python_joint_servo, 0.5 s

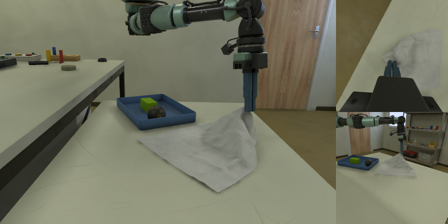R joints -7 91 -84 53 82 -88 34, 561 330 828, 14 7 -99, 44 -90 0, 2. Torso joints 410. Camera 1189 103 1019, -95 2 -32, 1 100 2
arm.servo_j([-0.129, 1.595, -1.466, 0.929, 1.437, -1.540, 0.600])
arm.gripper.move(0.002)
torso.move(0.410)

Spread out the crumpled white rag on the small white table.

arm.servo_j([0.002, 1.519, -1.514, 1.210, 1.278, -1.372, 0.770])
arm.gripper.move(0.005)
